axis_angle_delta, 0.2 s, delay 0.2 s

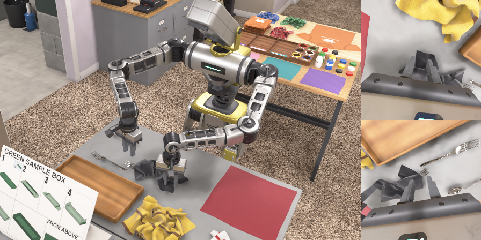R 517 -158 927, -1 -1 -100, -17 -99 1, 31. L 524 50 867, -1 0 -100, 29 -96 -1, 30. Base. Camera 1433 566 1952, -71 -38 -59, -50 86 5

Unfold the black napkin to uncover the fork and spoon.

right position: 1.3 1.2 -1.2; rotation: 0.02 -0.02 1.00 12.9; gripper: 3.1
left position: 0.0 0.0 -2.3; rotation: -0.63 -0.19 0.76 0.5
base: 0.0 0.0 0.0
